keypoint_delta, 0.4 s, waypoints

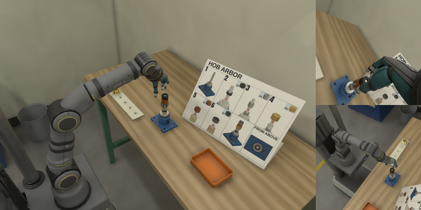R 16 590 785, 2 100 1, 57 -2 82, 33, tips 12 11 107, 15 69 108, 4 44 89. Base. Camera 781, 1 65 76, 100 -1 0

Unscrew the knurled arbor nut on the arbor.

R500500500473501461527499539t500478496i505519496m501545516
